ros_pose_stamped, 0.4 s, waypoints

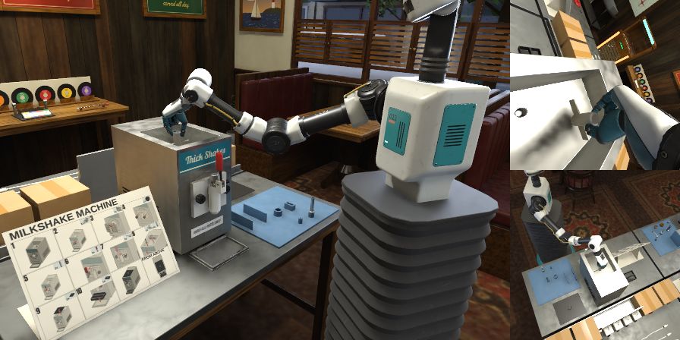R 568 -561 384, -13 -24 -96, 88 -48 0, 12, tips 16 27 124, 15 64 125, 6 45 62, -10 43 56, -22 41 51. Base. Camera 714 765 759, -30 -88 -36, -95 31 3
pose: {position: {x: 0.5678, y: -0.5608, z: 0.3838}, orientation: {x: 0.850, y: 0.507, z: -0.122, w: 0.071}}
gripper: {position: 0.0118}
thumb: {thumb_x: 0.0158, thumb_y: 0.0275, thumb_z: 0.1240}
index: {index_x: 0.0155, index_y: 0.0636, index_z: 0.1253}
middle: {middle_x: 0.0065, middle_y: 0.0449, middle_z: 0.0624}
ring: {ring_x: -0.0104, ring_y: 0.0432, ring_z: 0.0556}
little: {little_x: -0.0219, little_y: 0.0415, little_z: 0.0509}
base: {forward: 0.0000, left: 0.0000, turn_left: 0.000}

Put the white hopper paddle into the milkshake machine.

pose: {position: {x: 0.5686, y: -0.5617, z: 0.3759}, orientation: {x: 0.851, y: 0.507, z: -0.122, w: 0.071}}
gripper: {position: 0.0000}
thumb: {thumb_x: 0.0190, thumb_y: 0.0536, thumb_z: 0.1147}
index: {index_x: 0.0202, index_y: 0.0375, index_z: 0.1148}
middle: {middle_x: 0.0064, middle_y: 0.0449, middle_z: 0.0623}
ring: {ring_x: -0.0106, ring_y: 0.0435, ring_z: 0.0553}
little: {little_x: -0.0212, little_y: 0.0407, little_z: 0.0511}
base: {forward: -0.0002, left: 0.0000, turn_left: 0.000}
